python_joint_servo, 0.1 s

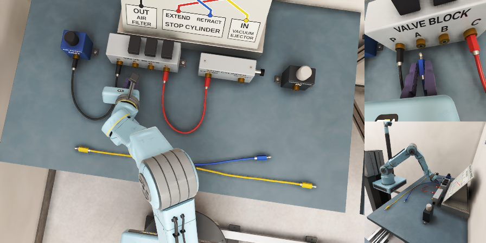R joints -12 48 25 110 63 -52 155, 640 246 46, 81 3 -59, 3 -100 -1, 14. Torso joints 513. Camera 389 55 1105, 14 2 -99, 14 -99 0
arm.servo_j([-0.204, 0.830, 0.432, 1.913, 1.098, -0.899, 2.698])
arm.gripper.move(0.014)
torso.move(0.513)

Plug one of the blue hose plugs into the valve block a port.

arm.servo_j([-0.214, 0.842, 0.421, 1.890, 1.127, -0.904, 2.692])
arm.gripper.move(0.000)
